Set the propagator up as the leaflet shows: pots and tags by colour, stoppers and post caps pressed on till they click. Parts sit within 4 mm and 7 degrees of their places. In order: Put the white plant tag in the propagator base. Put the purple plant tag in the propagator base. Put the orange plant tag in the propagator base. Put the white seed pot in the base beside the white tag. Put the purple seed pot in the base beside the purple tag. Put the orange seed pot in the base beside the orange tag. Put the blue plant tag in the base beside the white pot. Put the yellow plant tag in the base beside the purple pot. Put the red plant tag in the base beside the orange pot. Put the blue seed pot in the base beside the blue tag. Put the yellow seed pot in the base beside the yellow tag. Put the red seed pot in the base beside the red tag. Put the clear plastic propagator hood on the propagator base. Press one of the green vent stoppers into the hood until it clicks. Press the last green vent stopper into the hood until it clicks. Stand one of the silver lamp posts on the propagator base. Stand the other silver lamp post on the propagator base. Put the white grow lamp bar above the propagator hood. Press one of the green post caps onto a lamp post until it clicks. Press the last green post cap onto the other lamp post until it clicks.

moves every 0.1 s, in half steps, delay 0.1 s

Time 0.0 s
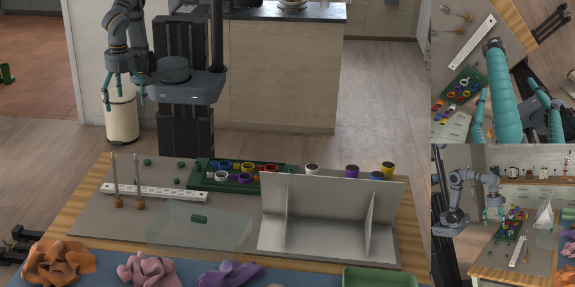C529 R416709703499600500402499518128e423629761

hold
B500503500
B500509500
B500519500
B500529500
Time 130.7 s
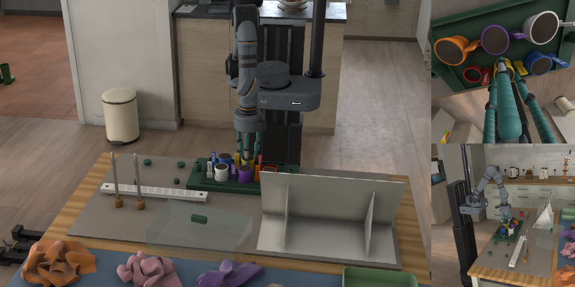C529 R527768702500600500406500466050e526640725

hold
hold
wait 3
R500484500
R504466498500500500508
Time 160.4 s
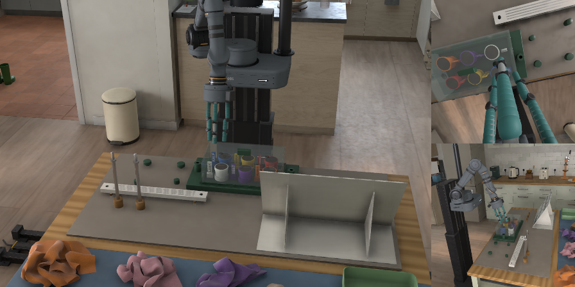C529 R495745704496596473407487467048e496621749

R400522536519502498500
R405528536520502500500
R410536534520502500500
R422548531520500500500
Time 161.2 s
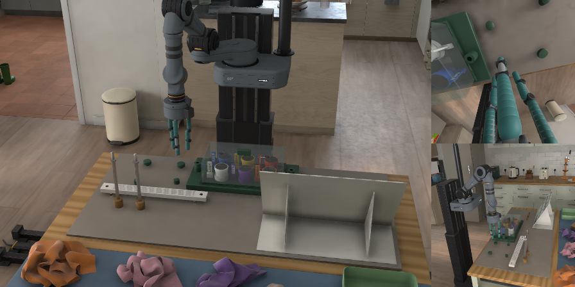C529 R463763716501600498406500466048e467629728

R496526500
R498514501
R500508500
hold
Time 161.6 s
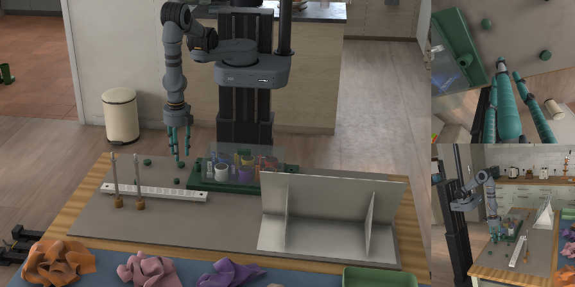C529 R462769717500600500406500465048e465636725

hold
hold
hold
R506504504
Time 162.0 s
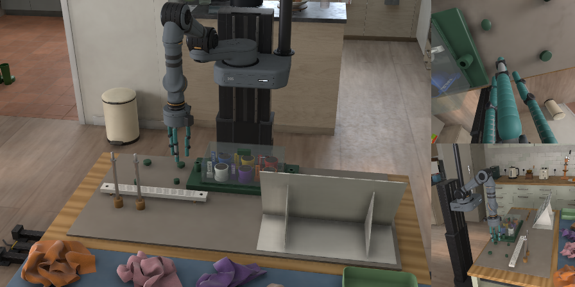C529 R462769716500600499406500466048e466637725

R511510504
R508520503
R503530501
R500532500
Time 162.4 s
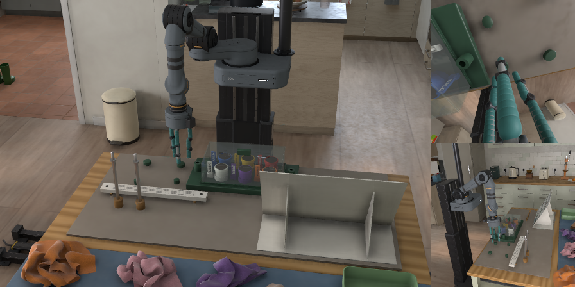C529 R464772717500600500406500466048e467639726

R498528501500500500500
R500520500
R502514499500500500500
R500508500
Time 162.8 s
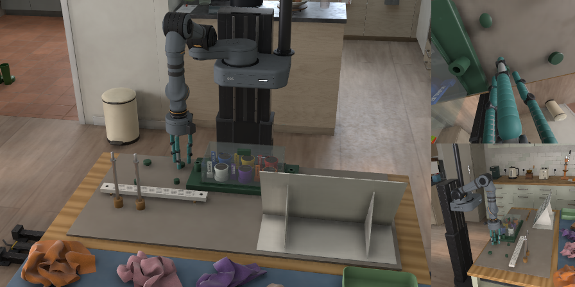C529 R464778717500600500406500466048e467645725

R499504498
hold
R500502500
R500500500500500500476
hold
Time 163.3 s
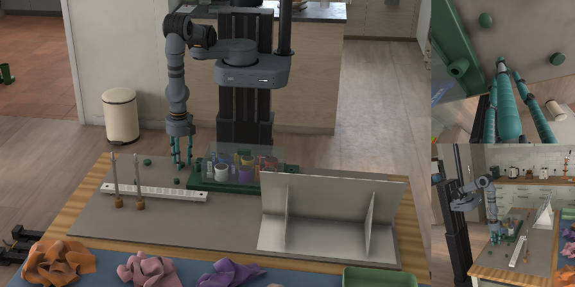C529 R464779717500600500406500466048e467647725

R500500500
hold
hold
hold
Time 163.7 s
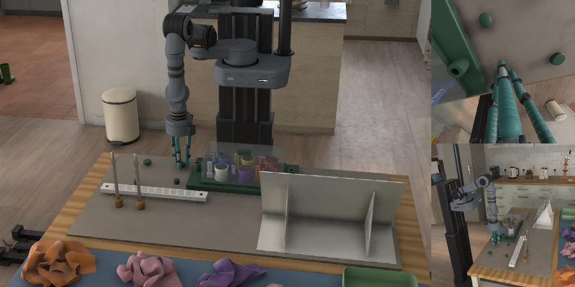C529 R464779717500600500406500466031e467647725

hold
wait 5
R501500502
hold
hold
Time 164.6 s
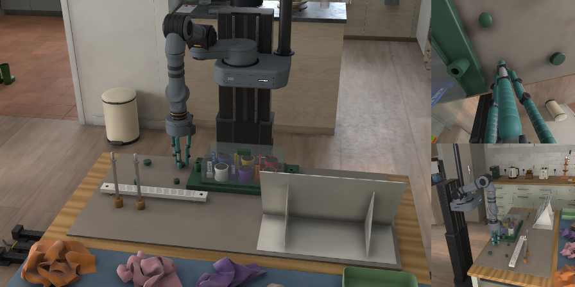C529 R464779717500600500406500466031e467647725

hold
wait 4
R502500499
hold
R501498502
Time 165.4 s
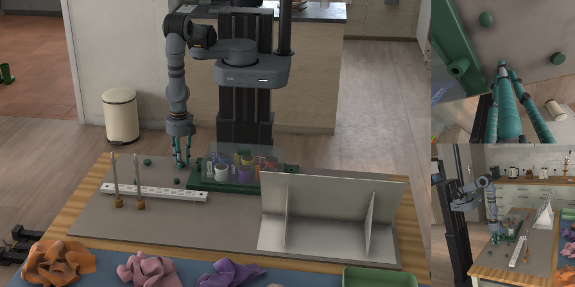C529 R464779717500600500406500466031e467647725

R501486502
R502468499
R504446498
R508428499502500499500
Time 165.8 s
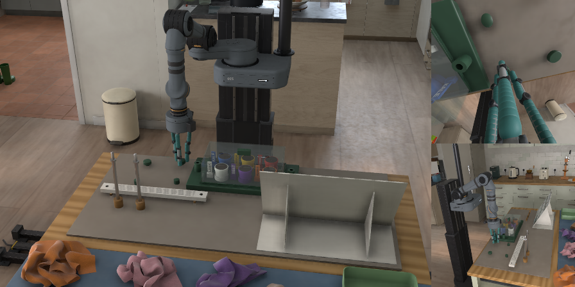C529 R464774717500600500406500466031e467643726

R515416495e518414485
R525412491502500499504e530410480
R535418491e551454604
R550420489
